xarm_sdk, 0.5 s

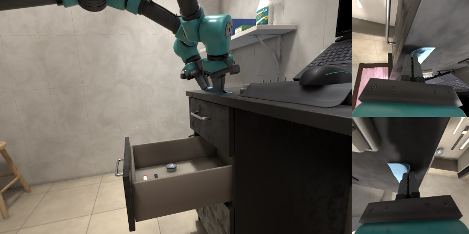R 804 -101 395, 31 27 -91, -95 19 -26, 2. L 826 -9 394, 16 -41 -90, 95 -19 26, 2. Camera 273 -581 428, 56 80 -20, 81 -58 -6
right.set_servo_cartesian([803.9, -100.8, 394.5, -164.0, 18.5, -96.4])
right.set_gripper_position(20)
left.set_servo_cartesian([826.2, -9.0, 394.2, 164.1, 21.1, 72.9])
left.set_gripper_position(19)

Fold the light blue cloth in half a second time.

right.set_servo_cartesian([804.1, -101.3, 394.6, -164.0, 18.6, -96.4])
right.set_gripper_position(165)
left.set_servo_cartesian([826.5, -9.3, 394.3, 164.1, 21.1, 72.9])
left.set_gripper_position(164)
